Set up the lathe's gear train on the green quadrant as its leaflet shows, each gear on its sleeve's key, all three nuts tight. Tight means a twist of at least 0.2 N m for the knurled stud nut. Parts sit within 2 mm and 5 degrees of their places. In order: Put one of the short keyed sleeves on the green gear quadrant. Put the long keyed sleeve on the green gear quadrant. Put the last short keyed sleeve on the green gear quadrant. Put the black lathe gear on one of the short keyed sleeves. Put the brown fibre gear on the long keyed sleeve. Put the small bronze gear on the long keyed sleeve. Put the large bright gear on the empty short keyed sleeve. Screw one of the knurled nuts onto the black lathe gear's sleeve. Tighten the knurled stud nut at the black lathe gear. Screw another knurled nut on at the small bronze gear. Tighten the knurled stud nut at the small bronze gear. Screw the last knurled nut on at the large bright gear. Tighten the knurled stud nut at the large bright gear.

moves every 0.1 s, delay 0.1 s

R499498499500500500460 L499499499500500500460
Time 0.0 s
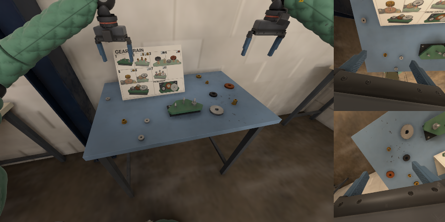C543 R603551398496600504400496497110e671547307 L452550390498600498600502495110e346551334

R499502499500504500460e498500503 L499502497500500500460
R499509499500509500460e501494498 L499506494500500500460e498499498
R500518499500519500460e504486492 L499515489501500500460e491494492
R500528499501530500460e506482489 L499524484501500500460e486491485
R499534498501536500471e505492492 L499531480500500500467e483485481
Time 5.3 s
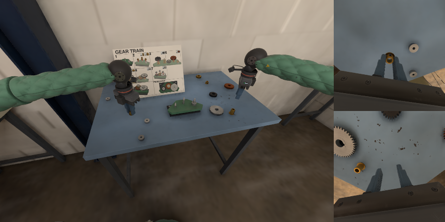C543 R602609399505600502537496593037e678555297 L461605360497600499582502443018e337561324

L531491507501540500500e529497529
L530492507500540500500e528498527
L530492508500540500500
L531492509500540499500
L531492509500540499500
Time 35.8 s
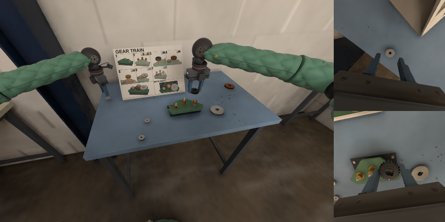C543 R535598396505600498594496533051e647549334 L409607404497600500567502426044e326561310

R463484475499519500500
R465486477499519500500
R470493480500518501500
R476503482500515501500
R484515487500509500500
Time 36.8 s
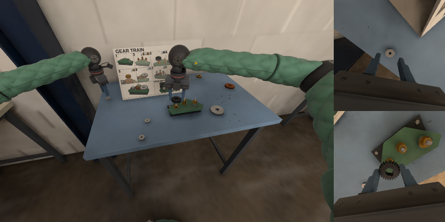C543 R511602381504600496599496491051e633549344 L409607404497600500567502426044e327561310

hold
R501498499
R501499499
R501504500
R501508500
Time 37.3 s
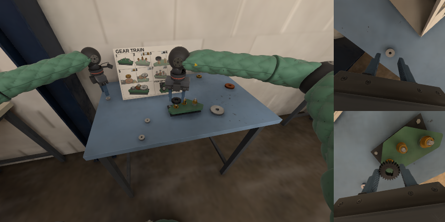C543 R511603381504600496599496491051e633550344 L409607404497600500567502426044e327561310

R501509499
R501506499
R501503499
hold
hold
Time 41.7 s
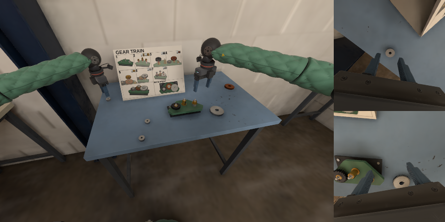C543 R551601407505600499580497560085e652552330 L409608404497600500567502426044e327563310

R546509527500477499500
R545507528500477499500
R544507528501477500500
R542506528501477500500
R543506528501477500500
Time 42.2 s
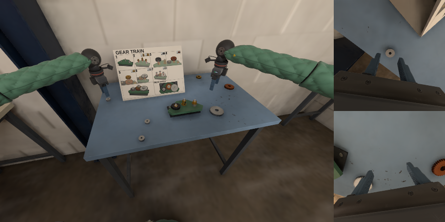C543 R575606422505600502547496588085e657554325 L409608404497600500567502426044e326563310

R544506528501477500500
R545507528501476500500
R545507528500476500500
R544507527500478499500
R542507525501479499500
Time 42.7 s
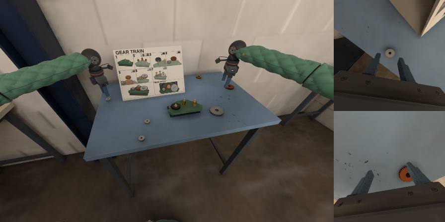C543 R599610437504600503505497600085e657556324 L409608404497600500567502426044e326563310

R536505521501481500500
R526503515501486500500
R515501510501492500500
R507499504501496500500
hold
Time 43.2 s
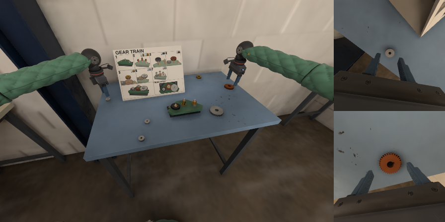C543 R614613446502600505479496598085e655557326 L409608404497600500567502426044e326562309

R500498499500500499500
Re491499509
hold
hold
hold
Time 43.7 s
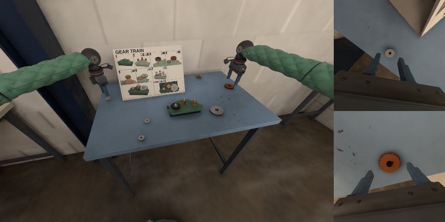C543 R614612446503600505478496598085e655555326 L409608404497600500567502426044e326562309

hold
R500504499
R500509500
R500517500
R499522499
R500519499
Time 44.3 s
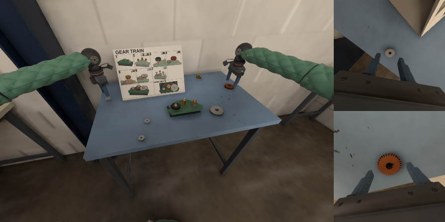C543 R614617447503600505478496598085e655557327 L409608404497600500567502426044e326562309

R500512499
R500505499
hold
hold
hold
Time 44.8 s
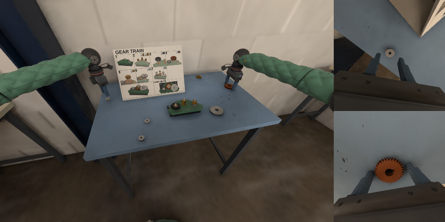C543 R613624447503600505478496598085e655560327 L409608404497600500567502426044e326562309

R501498499
hold
R501497499
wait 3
R500499499500500500460
R500499499500500500460
R500499499500500500460
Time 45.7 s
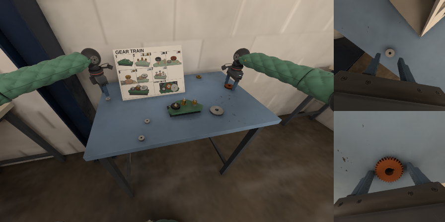C543 R613623447503600505478496598085e655560327 L409608404497600500567502426044e326562309

R500498499500500500460
R500498499500500500460
R500498499501500500490
R501495498501500500490
R501489498500500501490
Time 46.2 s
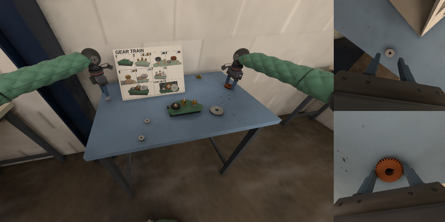C543 R613623447503600505478496598066e655560327 L409608404497600500567502426044e326562309

R498480497500503501500
R492471494500508500500
R481471487500517500500
R468479479500530500500
R460487473499538500500e498497502
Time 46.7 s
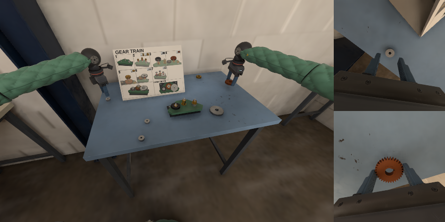C543 R609613444503600505492495600067e656556325 L409608404497600500567502426044e326562309

R458490471499540500500 Le504501506
R458490470499540501500
R458489470500541501500
R460492470500541500500
R459492471500541500500
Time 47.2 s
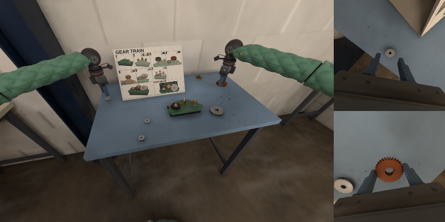C543 R586607430506600501561495579067e658553324 L409608404497600500567502426044e326562310

R457492471499542501500
R459492470499541501500
R459491470500540500500
R457490471500541500500e487497513 Le504501506
R456490471499541501500e483496516
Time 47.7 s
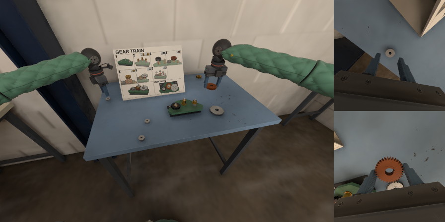C543 R564603416505600497599495513067e656553326 L409608404497600500567502426044e326562310

R457490471499541501500
R458491472500541501500
R459491472500541500500
R460492472499540500500
R458491471500541501500
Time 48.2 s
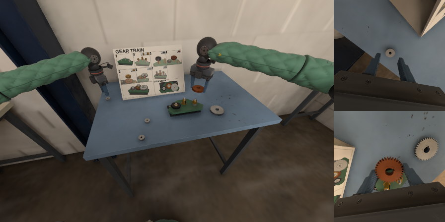C543 R542598401501600495580496440067e649549332 L409607404497600500567502426044e326561310

R464493474500537501500e479495516
R472498478500530500500
R483504486499519500500
R492509492499509501500
R498509497500503501500
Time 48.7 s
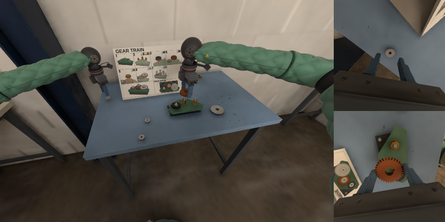C543 R525597389498600495533496406067e641547339 L409607404497600500567502426044e327561310

hold
hold
hold
R501503499
R502507499500499500500
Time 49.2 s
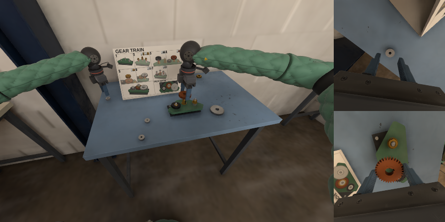C543 R524599389497600495531496405066e641548339 L409607404497600500567502426044e327561310

R502508499
R501506499
hold
hold
hold
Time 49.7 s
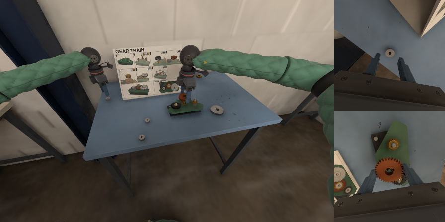C543 R525603389497600495531496405066e641550339 L409607404497600500567502426044e327561310

R501500498
R501501498
R501501499500501500500
R501501499
R501501499
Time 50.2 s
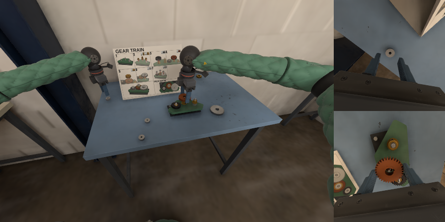C543 R525604389497600495531496405066e641551339 L409607404497600500567502426044e327561310

R501501499
R501501499
R501501498
R500502498
R500503499
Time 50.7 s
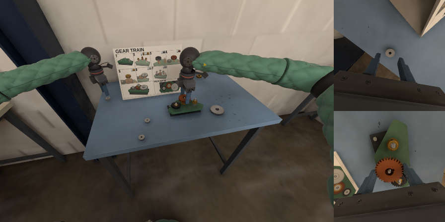C543 R525605388497600495531496405066e641551339 L409607404497600500567502426044e327561310

R501504499
R501504499
R501504499
R501504499
R501504499
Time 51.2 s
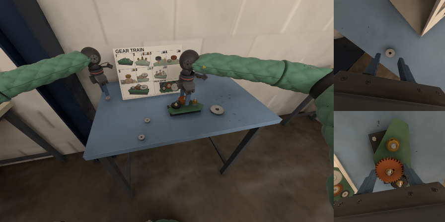C543 R525608388497600495531496405066e641553339 L409607404497600500567502426044e327561310

R501504499
R501504499
R501504498
R500502498
R500500499
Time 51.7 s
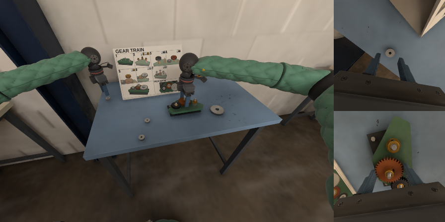C543 R525611388497600495531496405066e641554339 L409607404497600500567502426044e327561310

R501499499
hold
hold
R501498499500500500514
R501498499500500500509
hold
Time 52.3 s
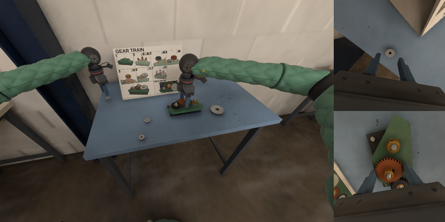C543 R525611388497600495531496405066e641555339 L409607404497600500567502426044e327561310

hold
hold
R501498499
R501493499
R500486499
R500475500
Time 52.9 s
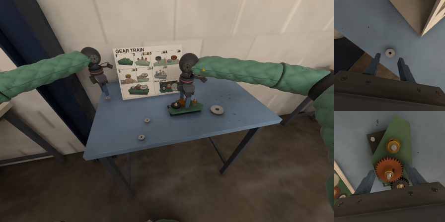C543 R525610388497600495531496405075e641554339 L409607404497600500567502426044e327561310

R502468504
R510474517500505502500
R518488529499510504485e504498497
R524499537499513506500
R527503542500514506500
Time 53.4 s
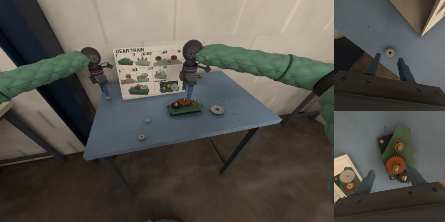C543 R528599396494600494524496403075e642549338 L409606404497600500567502426044e327561310

R527505543500515506500
R525505543501515506500
R524505542501514506500
R523505542501514506500
R524505544502515506500
